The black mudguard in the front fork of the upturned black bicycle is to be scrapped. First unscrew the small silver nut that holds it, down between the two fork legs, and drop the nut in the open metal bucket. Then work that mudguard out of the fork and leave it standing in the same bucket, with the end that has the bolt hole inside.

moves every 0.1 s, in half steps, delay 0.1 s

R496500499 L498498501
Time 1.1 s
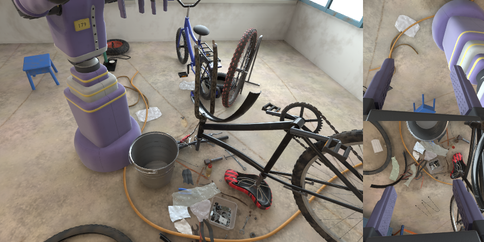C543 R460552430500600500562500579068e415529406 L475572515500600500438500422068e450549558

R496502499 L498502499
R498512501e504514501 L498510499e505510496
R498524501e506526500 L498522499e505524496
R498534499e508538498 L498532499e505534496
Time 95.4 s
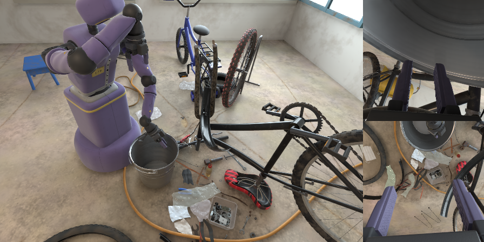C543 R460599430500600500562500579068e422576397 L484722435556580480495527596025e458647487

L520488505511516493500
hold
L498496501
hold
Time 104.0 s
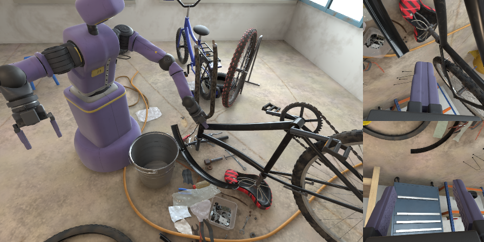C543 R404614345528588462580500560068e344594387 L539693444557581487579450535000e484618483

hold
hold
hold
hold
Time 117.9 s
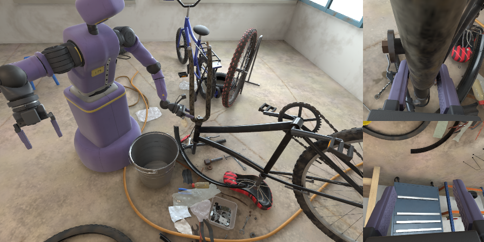C543 R404614345528588462580500560068e344594387 L524705483593534489488499401031e462643516

R544500515508490490500
R574502529512484484500
R602502549518478476500
R627504569528474472500
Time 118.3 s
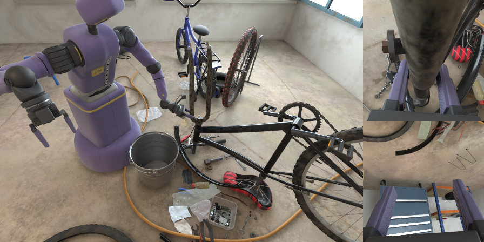C543 R420615352542587474572486568068e351592383 L524705483593534489488499401031e462643516

R644504595537470467500
R654502624550470463500e582488467
R655498648563474464500e596492474
R648490669575478469500e606504479
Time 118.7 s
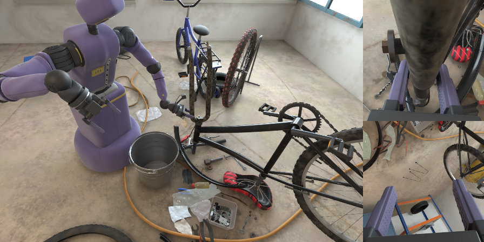C543 R449616373561579509552452570068e363591378 L524705483593534489488499401031e462643516

R636484685588484474500e615514489
R620478689597492482500e618524501
R605474687602498495500e618536513
R592474676603504507500e618546528
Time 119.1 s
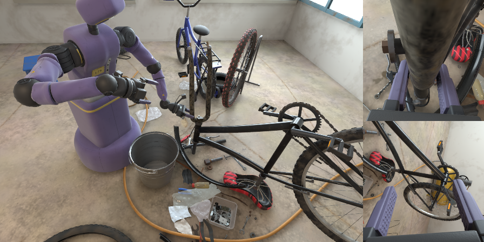C543 R481612418567541562538409518068e394594376 L524705483593535489488499401031e462643516

R577478661603510520500e613548542
R565488646597516529500e602556553
R555500634590518540500e589558561
R541510621579518545500
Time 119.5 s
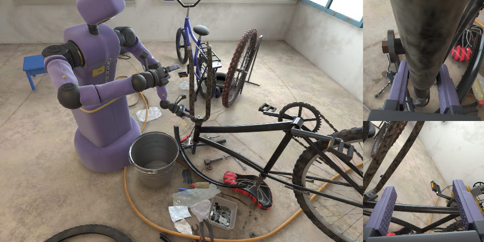C543 R495610448569509572553426459068e411601384 L524705483593535488488499401031e462643516

R530520608567516548500
R518526597556516547500e550544567
R509528585545514544500e538538562
R501526570533510537500e529528552
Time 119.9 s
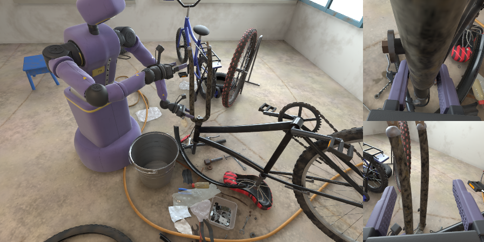C543 R502615473576503565564481426068e427612401 L524705483593535488488499401031e462643516

R496520553522506529500e519518540
R493514535514504521500
R494506516507502511500
R497502505
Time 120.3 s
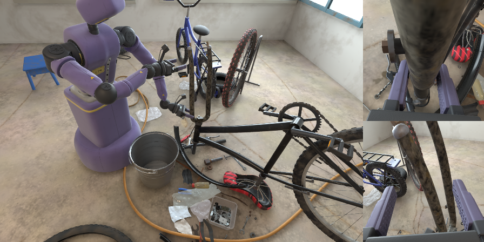C543 R501619481578508563563500422068e430614407 L524705483593534489488499401031e462643516

R498498501
hold
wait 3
R496496499
hold
